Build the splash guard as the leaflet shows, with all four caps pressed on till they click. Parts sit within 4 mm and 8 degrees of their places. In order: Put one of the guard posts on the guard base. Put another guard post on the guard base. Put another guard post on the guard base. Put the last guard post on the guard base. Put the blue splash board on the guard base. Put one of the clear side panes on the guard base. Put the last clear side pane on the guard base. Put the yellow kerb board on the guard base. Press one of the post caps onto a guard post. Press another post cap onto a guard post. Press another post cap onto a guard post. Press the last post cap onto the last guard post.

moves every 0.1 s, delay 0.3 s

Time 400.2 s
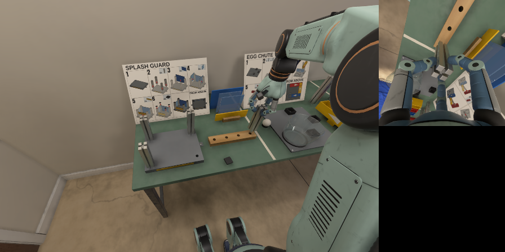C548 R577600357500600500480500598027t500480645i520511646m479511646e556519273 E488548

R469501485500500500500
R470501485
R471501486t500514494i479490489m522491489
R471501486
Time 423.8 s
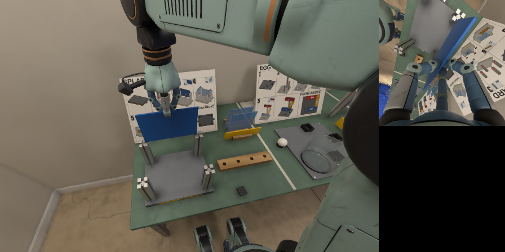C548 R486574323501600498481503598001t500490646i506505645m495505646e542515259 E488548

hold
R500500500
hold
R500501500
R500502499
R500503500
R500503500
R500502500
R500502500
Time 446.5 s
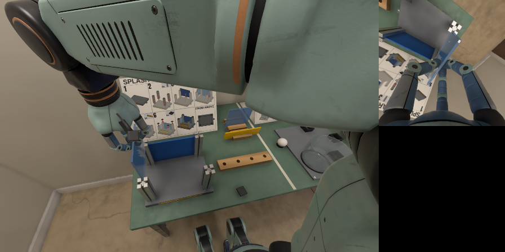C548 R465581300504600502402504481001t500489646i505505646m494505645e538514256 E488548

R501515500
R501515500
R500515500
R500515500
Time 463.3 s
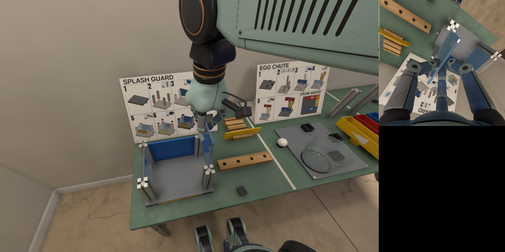C548 R513575310504600503402504481001t500489647i506504646m494504646e560510236 E488548

Rt501521487
Rt501521487
Rt501521487
Rt501521487m510484490
Rt501521487
R500500500t501521487
R500501500t500518490i480488485m520489486
R500503500
R500503500
R500503500
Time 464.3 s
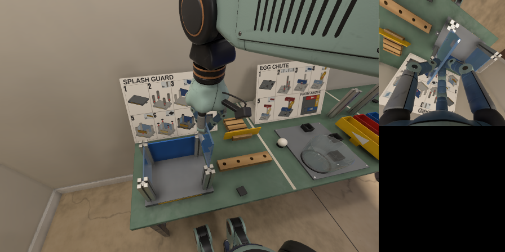C548 R513575310504600503402504481001t500489647i506504646m494504646e560510237 E488548

R500504499
R500504499
R500503500
Rm519487485
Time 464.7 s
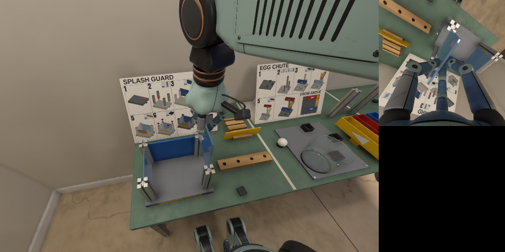C548 R513577310504600502402504481001t500489647i505504646m494504646e560510237 E488548

hold
hold
hold
hold
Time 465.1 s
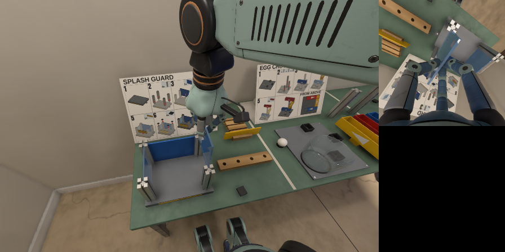C548 R513578310504600503402504481001t500489647i505504646m494504646e560510237 E488548

R499504500
R499508500
R500511500
R500513500
R500515500
R500516500
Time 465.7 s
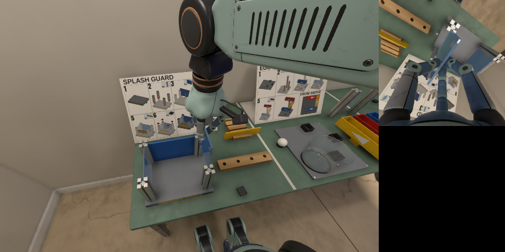C548 R513580310504600503402504481001t500489647i505504646m494504646e560510237 E488548

R500516500
R501515500
R501516500
R500516500i481487485m518487486
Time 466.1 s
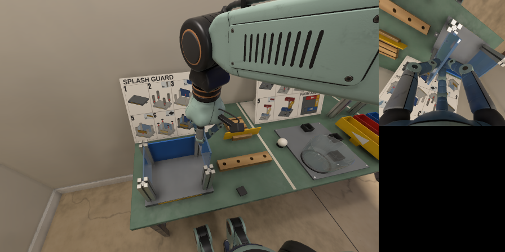C548 R513587310504600502402504481001t500489647i505504646m494504646e559510238 E488548

R499516500
R500515500i481488485m519488486
R500515500
R500515500
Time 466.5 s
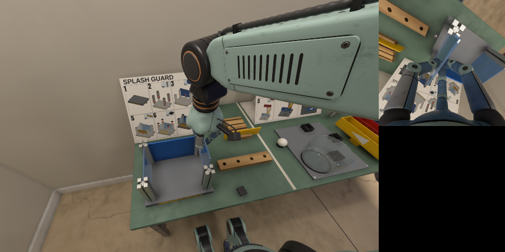C548 R513594310504600502402504481001t500489647i505504646m494504646e558510239 E488548

R500515500
R499514500
R499515499
R499515499
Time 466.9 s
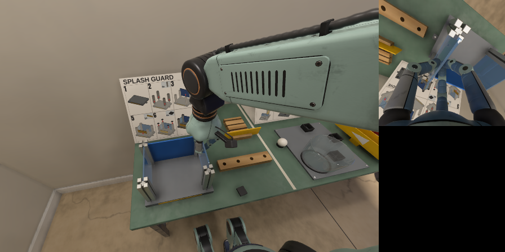C548 R513601310504600502402504481001t500489647i505504646m494504646e557510241 E488548

R500512499
R500507500
R500504501
hold
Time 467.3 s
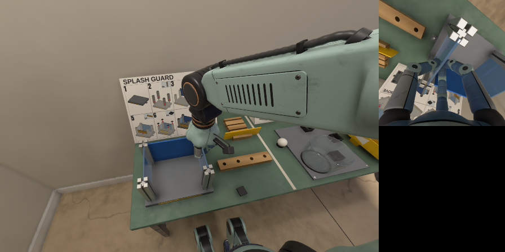C548 R513608309504600502402504481001t500489647i505504646m494504646e555510243 E488548

hold
hold
hold
R500500500t500509495i490493493m510494493
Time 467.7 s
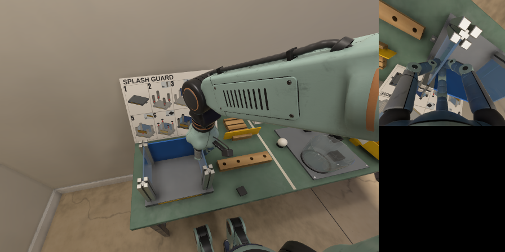C548 R513609310504600503402504481001t500489647i506504646m494504646e555510243 E488548

Rt500500499i499500500m501500500
Rt500498500i502501500m498501500
Rt500496500i503502500m497502500
Rt500491500i510505500m491505500
Rt500491500
Rt500495500m492503501
Rt500501500i504502500
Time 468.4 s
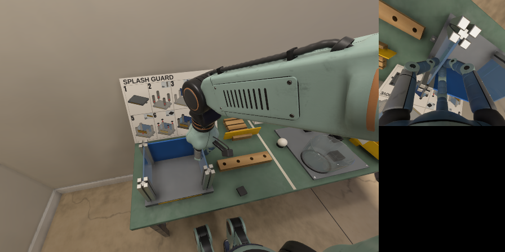C548 R513609310504600503402504481010t500483647i509507646m491507646e555510243 E488548

Rt500502500
hold
Ri501500500
hold
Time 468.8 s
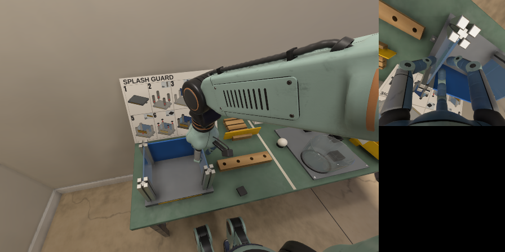C548 R513609310504600503402504481024t500480647i517511647m483510647e555510243 E488548

hold
R500493499500500501500
R500484499499500502500
R501476501499500502500
R503473504498501502500
R509480508498507502500
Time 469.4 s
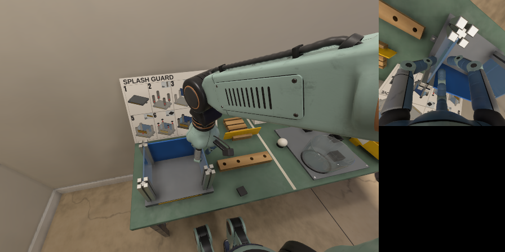C548 R513606309502600502402502481024t500480647i517510647m483510647e556510241 E488548

R515489512499513501500
R519496515500517500500
R520500517500518499500
R521502518500518499500
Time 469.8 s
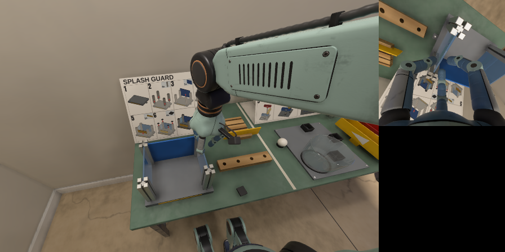C548 R516597313499600500400499491024t500480647i518510647m483510647e556510239 E488548

R521503518501518500500
R521501517501518500500
R521500517500518499500
R521501517500517499500
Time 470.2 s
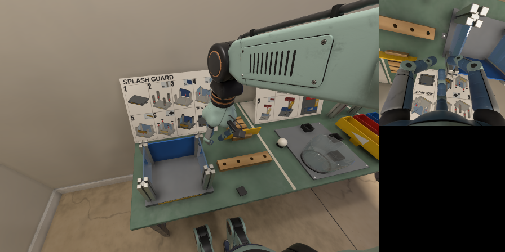C548 R526598320499600500402499519024t500480647i518510647m483510647e554510242 E488548

R521503517500517500500
R521503516501518500500
R521503516501518499500
R521506516500518499500
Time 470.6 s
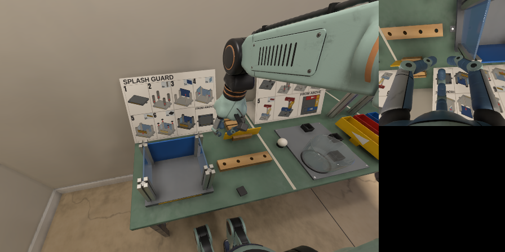C548 R535598328499600500410500544024t500480647i518510647m483510647e551511246 E488548

R521510517500517500500
R521515519500517500500
R521519519500518500500
R522520520501518499500
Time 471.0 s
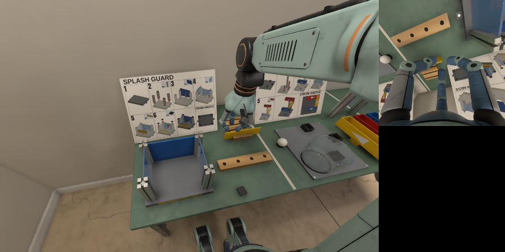C548 R544601335500600500426500567024t500480647i518510647m483510647e551512252 E488548

R523518520501517499500
R523518520500518500500
R523518521500518500500
R522519522501518499500
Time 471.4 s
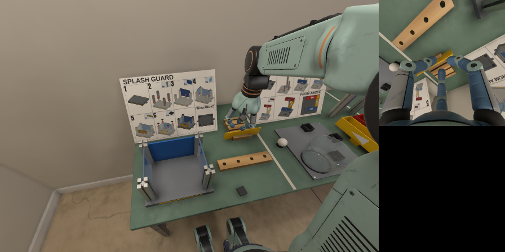C548 R554609344500600500446500584024t500480647i518510647m483510647e551515263 E488548

R522519521501517499500
R517522516501514500500
R512525512501511500500
R506521506
